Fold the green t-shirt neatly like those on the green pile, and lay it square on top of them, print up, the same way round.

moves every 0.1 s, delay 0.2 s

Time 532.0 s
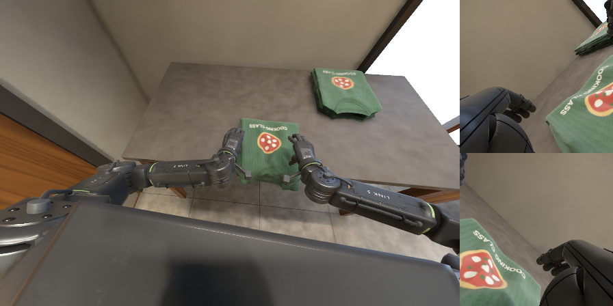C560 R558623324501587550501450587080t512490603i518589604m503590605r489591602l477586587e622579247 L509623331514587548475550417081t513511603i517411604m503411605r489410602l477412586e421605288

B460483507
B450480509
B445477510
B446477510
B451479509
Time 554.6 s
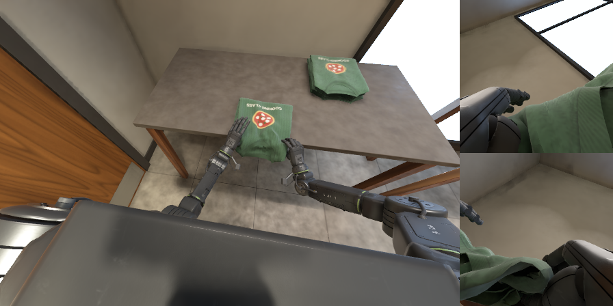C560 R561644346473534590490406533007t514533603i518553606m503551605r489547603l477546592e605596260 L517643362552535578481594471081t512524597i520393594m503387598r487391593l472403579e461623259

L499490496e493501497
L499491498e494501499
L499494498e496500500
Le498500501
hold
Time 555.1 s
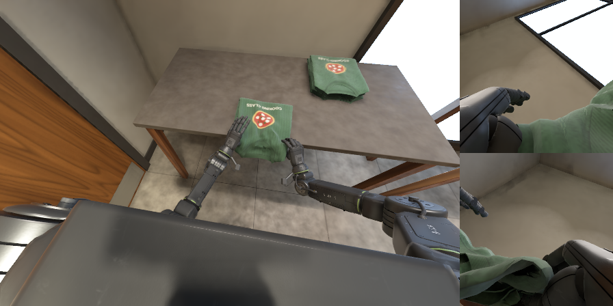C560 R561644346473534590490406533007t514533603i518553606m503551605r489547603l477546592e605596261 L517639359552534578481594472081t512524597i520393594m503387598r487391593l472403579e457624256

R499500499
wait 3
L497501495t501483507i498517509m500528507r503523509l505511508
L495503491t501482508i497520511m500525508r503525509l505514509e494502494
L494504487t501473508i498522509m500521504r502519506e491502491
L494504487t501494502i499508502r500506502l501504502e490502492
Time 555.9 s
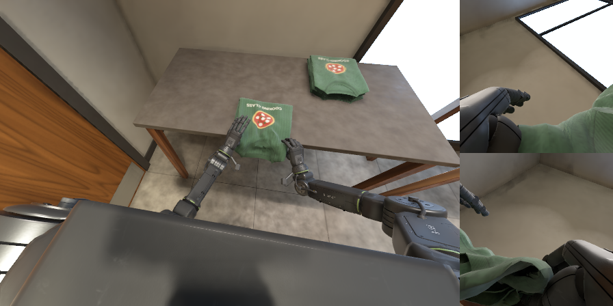C560 R561644346473534590490406533007t514533603i518553606m503551605r489547603l477546592e605596261 L516639359552534578481594472081t512520599i520397598m503394601r488397596l473405581e457624256

L495503490t500487502i500507502m500505500r500504501l500502502
Lt500505499i500499500m500501500r500499500l500499500
Lr500499500
Lt500508498i500498499
Lt500503499
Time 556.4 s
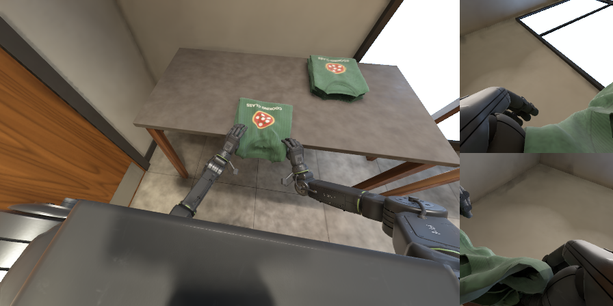C560 R561644346473534590490406533007t514533603i518553606m503551605r489547603l477546592e605596261 L514640355552534578481594472070t512499606i518417606m503416606r490416602l476416588e453625253

hold
hold
L499501499t500496500i500503500m500503500r500503500l500503501
L499502499t500491500i500509500m500508500r500508500l500507503
L498503499t500488500i500512500m500511500r500511500l500508503
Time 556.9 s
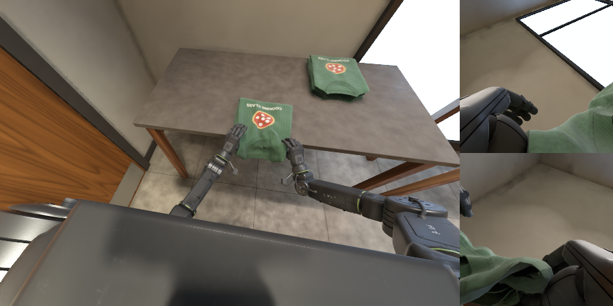C560 R561644346473534590490406533007t514533603i518553606m503551605r489547603l477546592e605596261 L514640355552534578481594472078t512506604i518416605m503415605r490415602l476415588e453625252

L498502499t500495500i500503500m500503500r500506500l500504502
Lt500489500i500505500m500503500r500506500l500506502
Lt500498500i500502500m500502500r500502500
Lt500498500i500504500m500505500r500503500
Lt500494500i500503500m500502500r500504500l500504500
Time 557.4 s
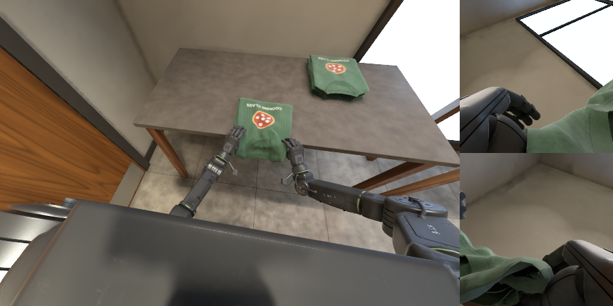C560 R561644346473534590490406533007t514533603i518553606m503551605r489547603l477546592e605596261 L514641354552534578481594472054t512492605i518427605m503425606r490427602l476425592e453625253

L499500500t501479497i500510499m500504499r500505500
Lt500497500i500502500m500502500r500502500l500501500
Lt500508500i500497500m500501500r500498500l500497500
Lt500515500
Lt500508500
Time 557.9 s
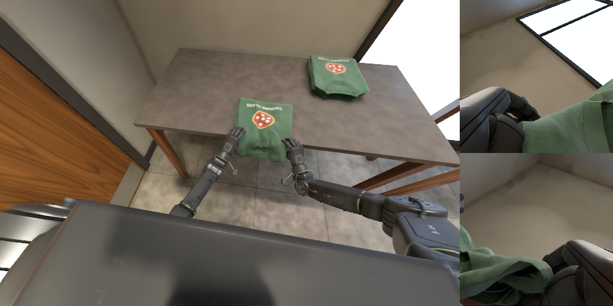C560 R561644346473534590490406533007t514533603i518553606m503551605r489547603l477546592e605596261 L514642355552534578481594472039t513483604i518434605m503430605r490431602l476430592e453625253

Lt500495500i500504500m500503500r500504500l500503500
L499500498t500487500i500510500m500509500r500510500l500509500
L499501498t500487500i500512500m500512500r500512500l500511500
L498502498t500495500i500503500m500502500r500506500l500506499
L498502498t501482496i500509498m500505499r500505500l500506500
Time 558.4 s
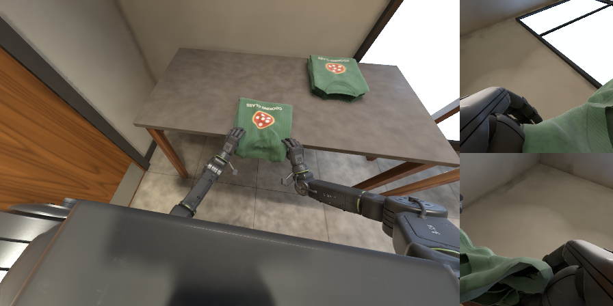C560 R561644346473534590490406533007t514533603i518553606m503551605r489547603l477546592e605596261 L514642354552534578481594472036t513485604i518437605m503435605r490436603l477434592e453625253

Lt503468488i499517495m500509497r500505500l500505500
Lt504465483i499520493m500512496
L499500499t503479490i500514496m500509498r500505500l500505500
Lt501488495i500511497m500505499r500505500l500505500
Lt500494498i500508498m500503500r500505500
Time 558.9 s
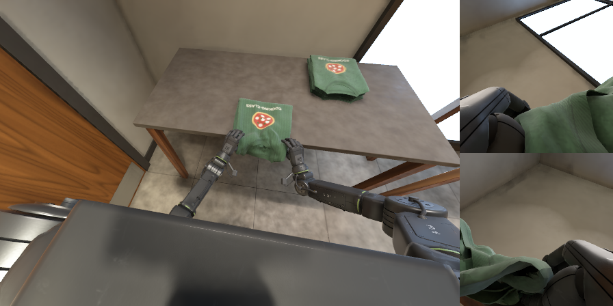C560 R561644346473534590490406533007t514533603i518553606m503551605r489547603l477546592e605596261 L514642354552534578481594472006t514465600i517446604m503446603r490444603l477443592e453625252

Lt499498500i500506499m500502500r500504499l500504500
Lt499501501i500505500m500501501r500504499
Lt499495499i500507499m501502500
L498501499t501485495i500511497m501505499r500503500l501502500
L498502498t501482492i500512496m500506498r500503500
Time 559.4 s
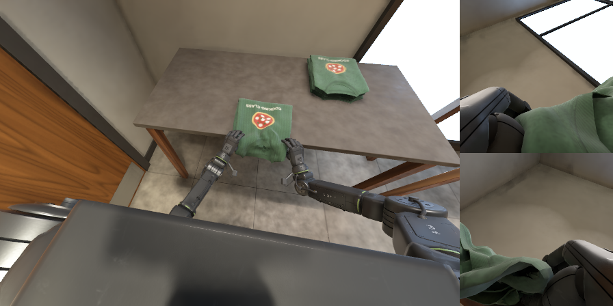C560 R561644346473534590490406533007t514533603i518553606m503551605r489547603l477546592e605596261 L513643354552534578481594472009t514469603i517448605m503447605r489450602l476449592e453625252

L497503498t501483492i499513495m500506498r500504499l500502500
L498503498t501483492
hold
hold
L499500499t501482492l500501500
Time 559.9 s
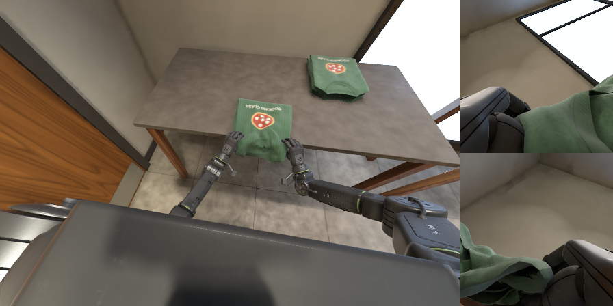C560 R561644346473534590490406533007t514533603i518553606m503551605r489547603l477546592e605596261 L513644354552534578481594472006t515467603i517448605m503449604r489451603l477452592e453625252

Lm500506498
Li500514495
Lr501504499
hold
hold
Lr500503499
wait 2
R499495499 L499495499
R499490499499500500500 L499490499499500500500
R500485499498500500500 L499485499498500500500
R500482499498500500500 L498482499497500500500
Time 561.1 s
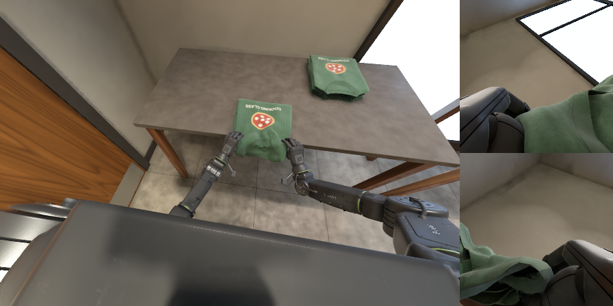C560 R561643346473534590490406533006t514533603i518553606m503551605r489547603l477546592e606595260 L513643353552534578481594472006t514467603i516448605m503450605r489452603l477453592e453625252

R500479499498500500500 L498480499
R499478500498500500500 L498478500498500500500
R499477501498500501500 L498476501498500500500
R499476502497500501500 L498475502497500500500
R499475504497500501500 L498474503497500500500
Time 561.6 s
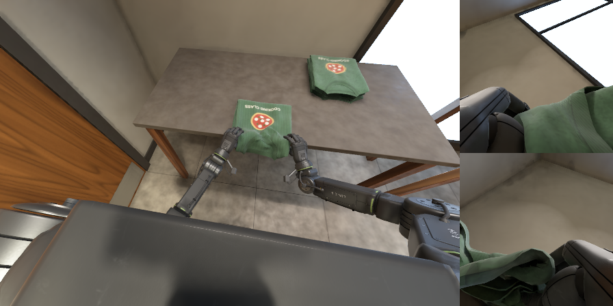C560 R561636346473538589491407537006t514533603i518553606m503551605r489547603l477546592e611591258 L512635353552538577480593468005t515467603i516448605m503450605r489453603l477453592e450625250

R500474505497500500500 L498474504497500500500
R501473506497500500500 L498474505497500500500
R501473505497500500500 L498474506497500500500
R501473506497500500500 L498474507497499500500
R500474506498499501500 L499474508498500500500
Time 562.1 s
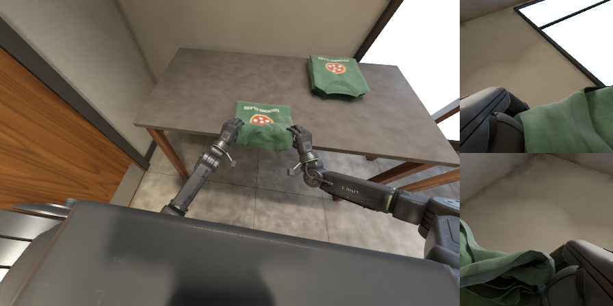C560 R562625348473542587491409541006t514533603i518553606m503551605r489547603l477546592e616585256 L512624355552542575480591463005t515467603i516448605m503450605r489453602l477453592e446625251

R499474507498499501500e506486502 L499475508498500500500
R498475508498500501500 L499476508498500500500
R498477509497500500500 L498477509497500500500
R498478509 L498478509
R498479509498500500500 L498479509498500500500
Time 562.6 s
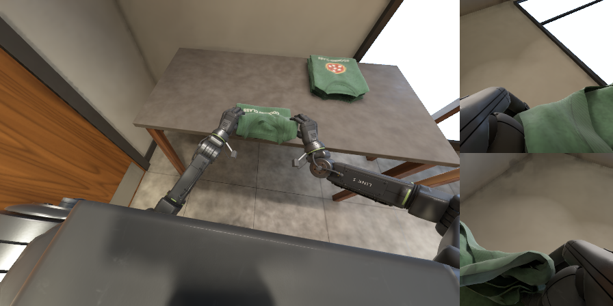C560 R562614351473545585492411545006t514533603i518553606m503551605r489547603l477546592e619578256 L512614359551545573480589460005t515467603i516448605m503450605r489453602l477453592e443624256

R498481508 L498482509498500500500
R498483508498500500500 L498485508498500501500
R498486506 L498487507
R498491504 L498492504499500500500
hold
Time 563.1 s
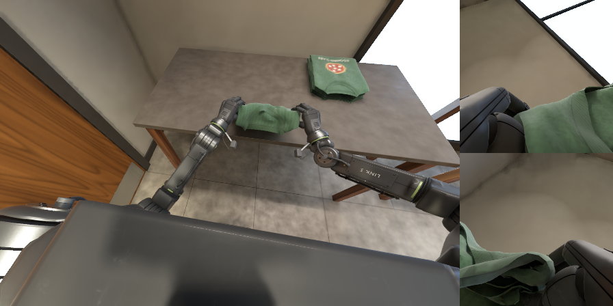C560 R561606356472548583492413548006t514533603i518553606m503551605r489547603l477546592e620575257 L511606363551548571479588457005t515467603i516448605m503450605r489453602l477453592e440622264

Rm501493498
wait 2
Ri499483494l500499500
hold
L498499499
Rt501520491r501497499
hold
Rm500493497
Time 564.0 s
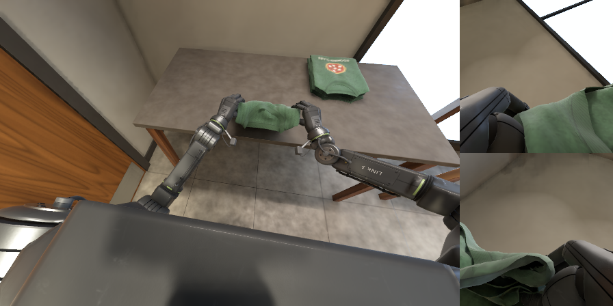C560 R561605356472548583492413548006t515532603i519552606m503550605r489546603l476545592e620574257 L511605364551548571479587456005t515467603i516448605m503450605r489453602l477453592e440622265

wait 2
R499494502 L498495502
R499489504 L498490504
R498485507 L498486507
R498483508 L498483508
R497481510499500500500 L498481510499500500500
R497480511e499491509 L497479511
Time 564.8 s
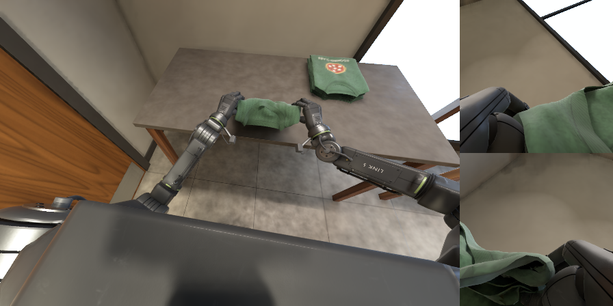C560 R561602358472549583492413548006t515532603i519552606m503550605r489546603l476545592e620573258 L511602366551548571479587456005t515467603i516448605m503451605r489453602l477453592e439621268

R497478513e499490510 L497478512
R497477514e498490511 L497477512
R498476515 L498476513r500502500
R498476515 L497475515500499500500
R497476515 L496475516
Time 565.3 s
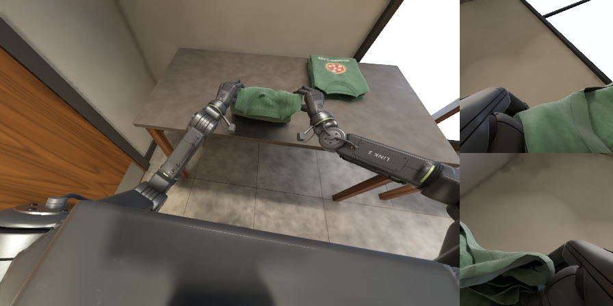C560 R560594364472549582492413549006t515532603i519552606m503550605r489546603l476545592e620570261 L510594371551549570479587455005t515467603i516448605m503451605r489453602l477453592e437618276

R496475515499500501500 L496475516
R496473516 L495474516499500500500l500501500
R496473516 L495474517
R495473517 L494473518
R495474518 L494474519
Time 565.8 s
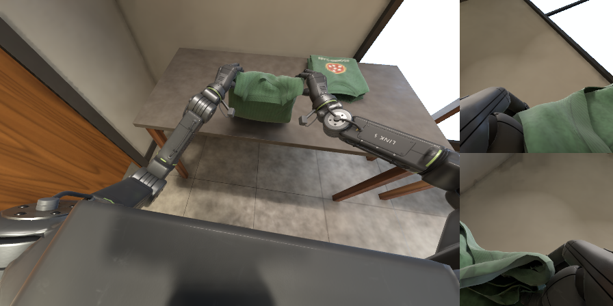C560 R559583371472550582493414550006t515532603i519552606m503550605r489546603l476545592e619566266 L509583378551550571479586454005t515467603i516448605m503451605r489454603l477453592e436612286

R495475520e492484518 L494474519500500500500
R495475520499501500500e491483519 L494475520
R494475520e490483519 L493475520
R494475520 L493475519
R493476519 L493476519499500500500
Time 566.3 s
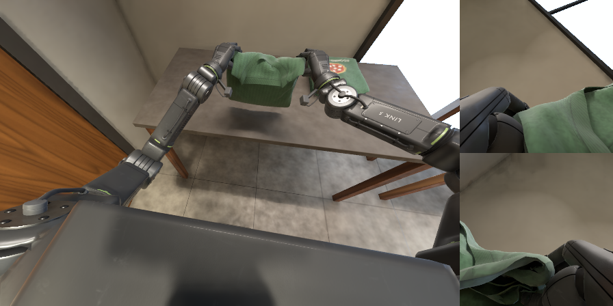C560 R557572380472550582493414551006t515532603i519552606m503550605r489546603l476545592e616560272 L507572387551550570478586454005t515467603i516448605m503451605r489454603l477454592e434603296

R493477518 L494477519
R493479517 L494479519
R494481517500500500500 L494481518
R495482517 L494483517
R495483517 L494484517
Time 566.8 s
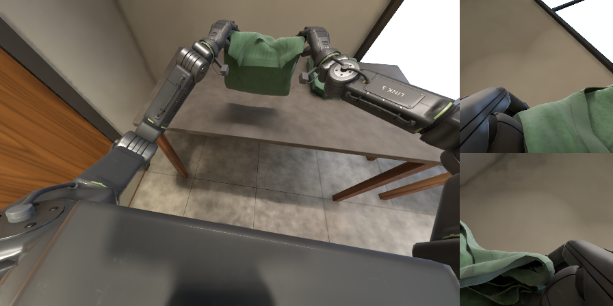C560 R554562389472551581493414551006t515532603i519552606m503550605r489546603l476545592e611554279 L504562396551551569478585453005t515467603i516448605m503451605r489454603l477454592e433593305

R495485517 L495486516
R496486516 L496487515
R497487514 L496488513
R497489511 L497490511
R498493506 L498493507
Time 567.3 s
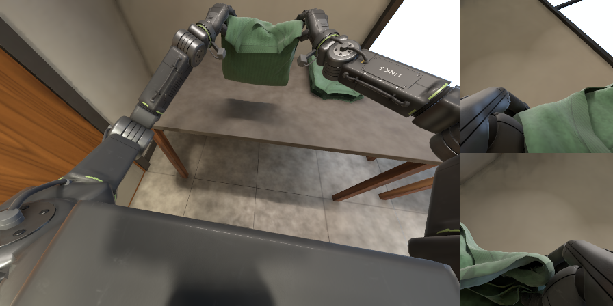C560 R552555397472551581493415552006t515532603i519552606m503550605r489546603l476545592e606550285 L502555405551551569478585453005t515467603i516448605m503451605r489454603l477454592e432584310

R498496502
hold
hold
hold
hold
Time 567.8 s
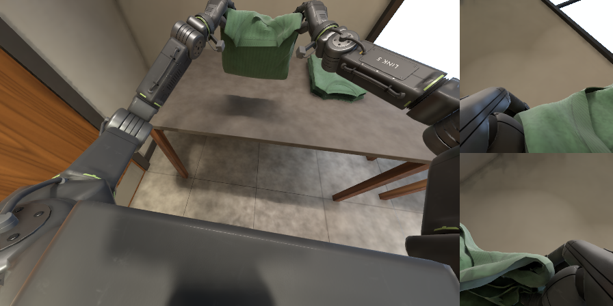C560 R551553400472551581493415552006t515532603i519552606m503550605r489546603l476545592e603549287 L502553408551551569478585453005t515467603i516448605m503451605r489454603l477454592e433581312

hold
L500498498
L500498497
hold
R500498498
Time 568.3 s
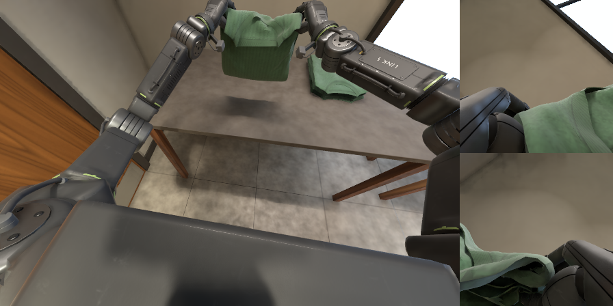C560 R551553400472551581493415551006t515532603i519552606m503550605r489546603l476545592e603549287 L502553408551551569478585453005t515467603i516448605m503451605r489454603l477454592e433581312

hold
hold
hold
hold
hold
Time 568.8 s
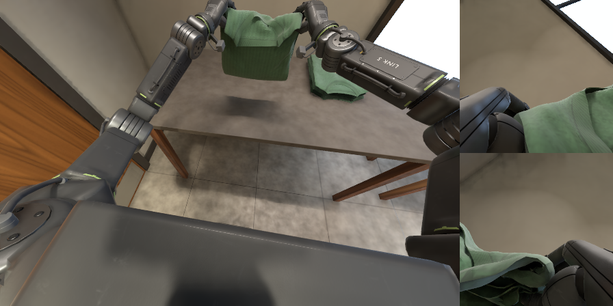C560 R552553400472551581493415551006t515532603i519552606m503550605r489546603l476545592e603549287 L502553408551551569478585453005t515467603i516448605m503451605r489454603l477454592e433581312

hold
hold
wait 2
B501499500
B503496500
B508490500
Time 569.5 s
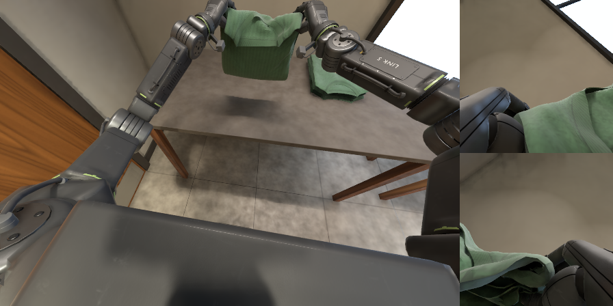C560 R552553400472551581493415551006t515532603i519552606m503550605r489546603l476545592e603549287 L502553408551551569478585453005t515467603i516448605m503451605r489454603l477454592e433581312

B513484500
B518478500
B522472500
B526467500
B530463500
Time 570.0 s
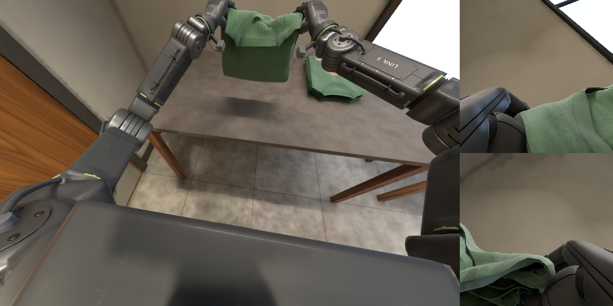C560 R552553401472551581493415551006t515532603i519552606m503550605r489546603l476545592e604549288 L502553408551551569479586453005t515467603i516448605m503451605r489454603l477454592e434581313

B534458500
B537454500
B539450500
B541448500
B544445501
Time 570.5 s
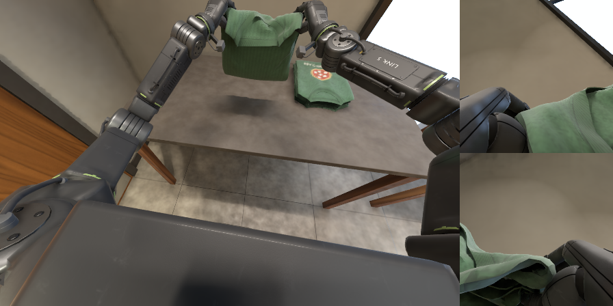C560 R552553401472551581493415551006t515532603i519552606m503550605r489546603l476545592e603549288 L502553408551551569479586453005t515467603i516448605m503451605r489454603l477454592e433581312

B545444500
B546443500
B546442500
B546442501
B545444500
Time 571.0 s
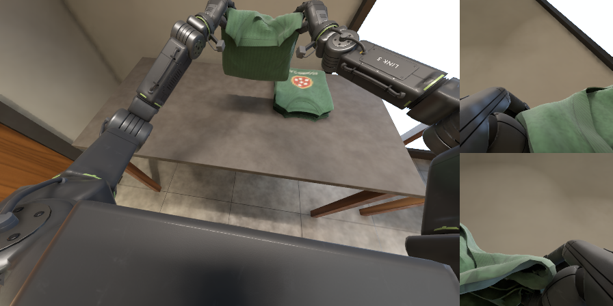C560 R552553400472551581493415552006t515532603i519552606m503550605r489546603l476545592e603549287 L502553408551551569478585453005t515467603i516448605m503451605r489454603l477454592e433581312

B544445500
B543447500
B540450500
B537454500
B534457500
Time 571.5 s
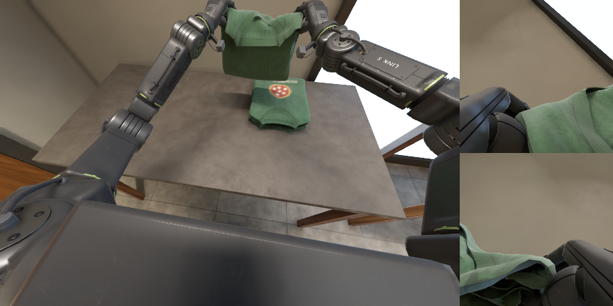C560 R552553400472551581493415551006t515532603i519552606m503550605r489546603l476545592e603549287 L502553408551551569478585453005t515467603i516448605m503451605r489454603l477454592e432581312

B531461500
B527466500
B523472500
B518477500
B514483501
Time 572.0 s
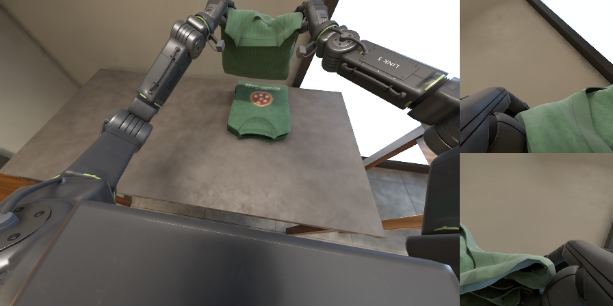C560 R551553400472551581493415551006t515532603i519552606m503550605r489546603l476545592e602549287 L502553407551551569478585453005t515467603i516448605m503451605r489454603l477454592e432581311

R497498497 B509489501
B504495500
hold
hold
hold
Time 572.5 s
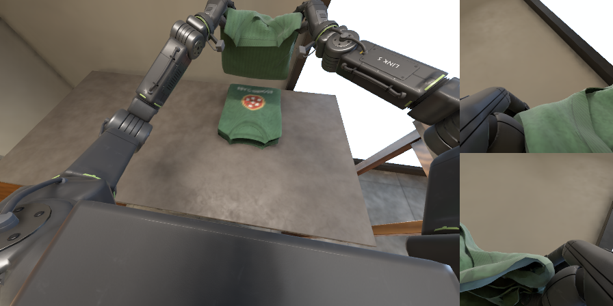C560 R551553400472551581493415552006t515532603i519552606m503550605r489546603l476545592e602549287 L501553407551551569478585453005t515467603i516448605m503451605r489454603l477454592e432581311

hold
hold
hold
hold
hold
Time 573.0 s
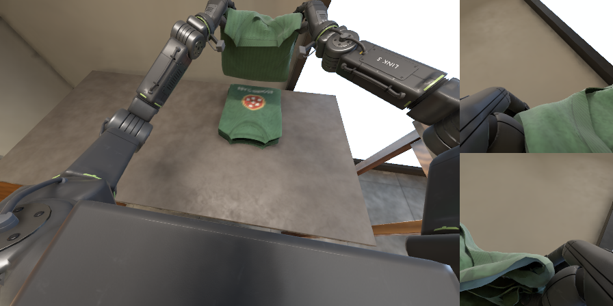C560 R552553400472551581493415552006t515532603i519552606m503550605r489546603l476545592e603549287 L502553408551551569478585453005t515467603i516448605m503451605r489454603l477454592e433581312

hold
hold
hold
hold
hold
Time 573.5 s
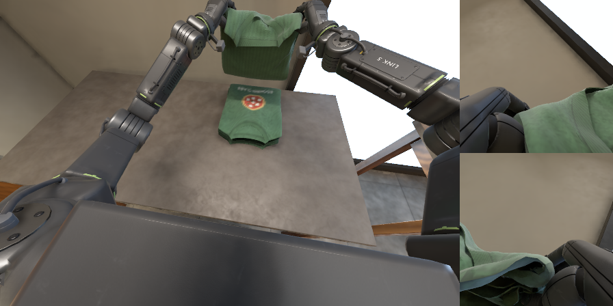C560 R552553400472551581493415551006t515532603i519552606m503550605r489546603l476545592e603549287 L502553408551551569478585453005t515467603i516448605m503451605r489454603l477454592e433581312

hold
hold
hold
hold
hold
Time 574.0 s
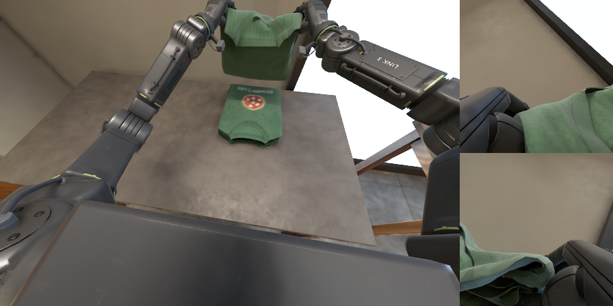C560 R552553400472551581493415551006t515532603i519552606m503550605r489546603l476545592e603549287 L502553408551551569478585453005t515467603i516448605m503451605r489454603l477454592e433581312

R501499501 L501499501
R503500504 L502499504
R504500507 L504500507
R505501509 L504501509
R505501510 L505502509
R506502510 L505503509
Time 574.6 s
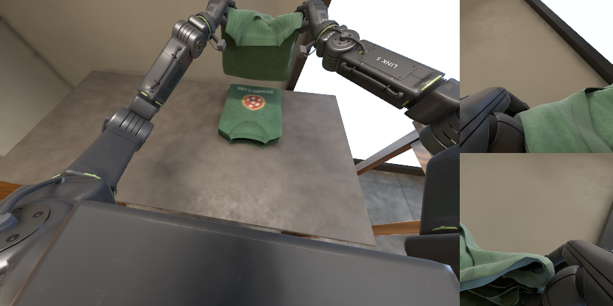C560 R553553402472551581493415551006t515532603i519552606m503550605r489546603l476545592e602550288 L503553409551551569478585453005t515467603i516448605m503451605r489454603l477454592e434580313

R505503509 L505503509
R504505508 L504504509
R504506507 L503506508
R504507506 L502507507
R503508505 L502509505499500500500
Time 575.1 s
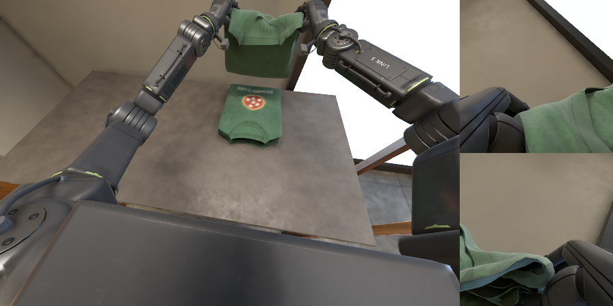C560 R555555407472551581493415552006t515532603i519552606m503550605r489546603l476545592e599553290 L505555414551551569478585453005t515467603i516448605m503451605r489454603l477454592e437577315

R502509504499500500500 L502510504
R501510503 L502510503
R501511502 L501511502
R501511501 L501509501
R501509500500501500500 L501508500499500500500
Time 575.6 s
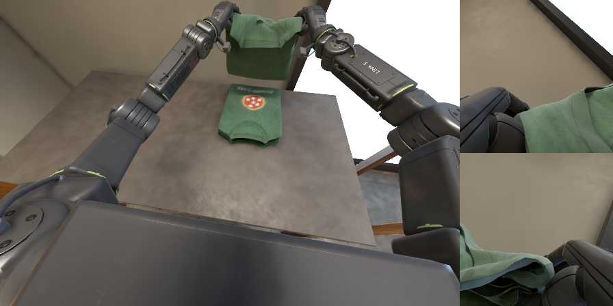C560 R556559410472552581493415552006t515532603i519552606m503550605r489546603l476545592e596558292 L506559418551552569478585452005t515467603i516448605m503451605r489454603l477454592e439575315

R499505499 L501505499
hold
R499499498
hold
hold
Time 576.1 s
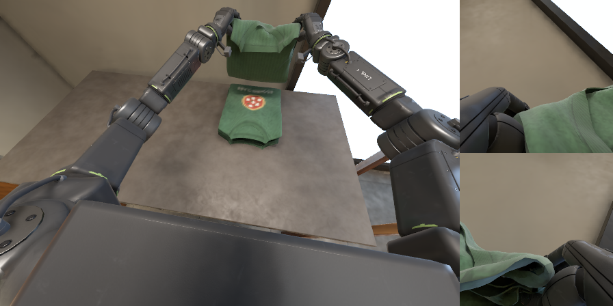C560 R557563411472552581494415553006t515532603i519552606m503550605r489546603l476545592e594562292 L507563418551552568478585451005t515467603i516448605m503451605r489454603l477454592e440575315

hold
hold
R499497497
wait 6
R499501499 L500501498
R499504499 L500504499
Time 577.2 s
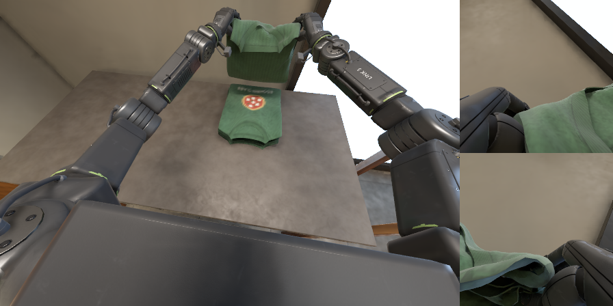C560 R557563411472552581494415553006t515532603i519552606m503550605r489546603l476545592e594561292 L507563419551552568478585451005t515467603i516448605m503451605r489454603l477454592e440575315

R499507500 L500507500
R500508500 L500508501
R500509501500500500500 L500509500
R500509500 L500510500
R499509500 L499511500
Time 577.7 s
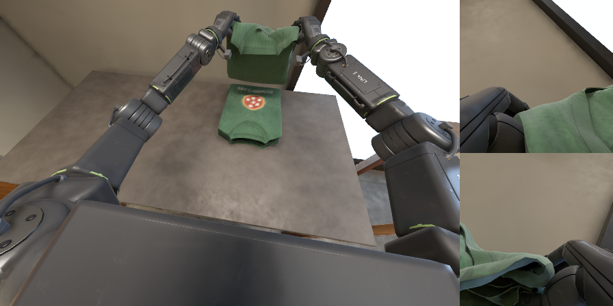C560 R557566412472552581494415553006t515532603i519552606m503550605r489546603l476545592e593564292 L507565419551552568478585452005t515467603i516448605m503451605r489454603l477454592e440575316

R500508500 L499510500
R499508500 L499509500
R499506500 L500507500
R499504499
L500501498
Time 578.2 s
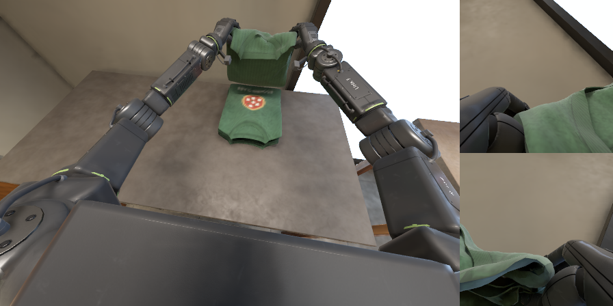C560 R557570413472552580494415553006t515532603i519552606m503550605r489546603l476545592e590570293 L506570420551552568478585452005t515467603i516448605m503451605r489454603l477454592e441576315

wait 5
L500499497
hold
hold
hold
hold
R500501500 L501502499
R500504502 L502505501
R500507502 L501508501
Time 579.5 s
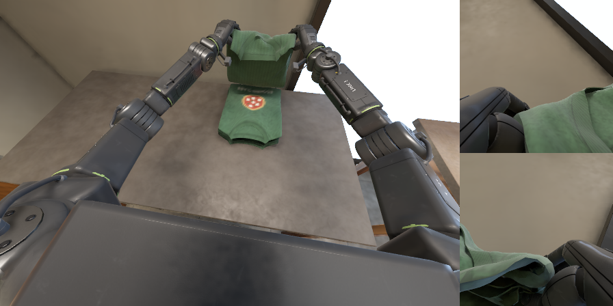C560 R556571413472552580494415553006t515532603i519552606m503550605r489546603l476545592e588571293 L507571421551552568478585451005t515467603i516448605m503451605r489454603l477454592e441576316

R500508501 L500509501
R499509497 L500509497
R499509494 L499509494
R498508490 L499509489
R498507486 L498508486
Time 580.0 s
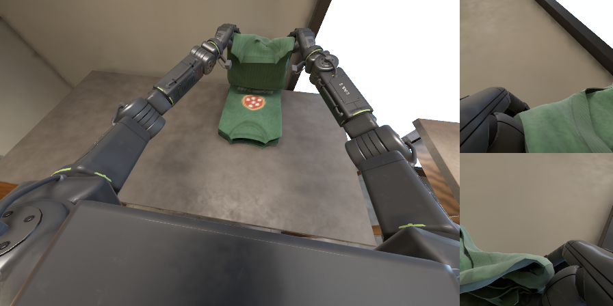C560 R557575414472552580493415553006t515532603i519552606m503550605r489546603l476545592e584575293 L507575422551552568478585451005t515467603i516448605m503451605r489454603l477454592e442575316

R497506484 L499507483
R498506483 L498507483
R497505483499500500500 L498507482499500500500
R497506483e516496492 L497506482
R497507483 L497506482
